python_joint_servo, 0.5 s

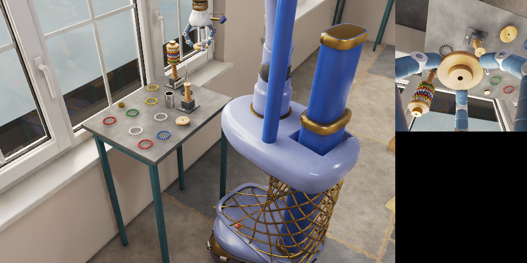R joints 54 -10 61 114 9 71 -86, 378 82 1073, 0 0 -100, 0 100 0, 55, tips 0 -36 139, 30 17 138, -32 19 139. Torso joints 499. Base. Camera -608 916 1609, 62 -51 -60, -64 -76 -2
arm.servo_j([0.939, -0.171, 1.072, 1.983, 0.157, 1.247, -1.498])
arm.gripper.move(0.055)
arm.move_thumb(0.000, -0.036, 0.139)
arm.move_index(0.030, 0.017, 0.138)
arm.move_middle(-0.032, 0.019, 0.139)
torso.move(0.499)
base.move(0.000, 0.000, 0.000)

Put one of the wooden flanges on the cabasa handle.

arm.servo_j([0.940, -0.169, 1.074, 1.982, 0.156, 1.247, -1.497])
arm.gripper.move(0.040)
arm.move_thumb(0.000, -0.035, 0.139)
arm.move_index(0.027, 0.016, 0.138)
arm.move_middle(-0.030, 0.018, 0.139)
base.move(0.001, 0.025, 0.000)
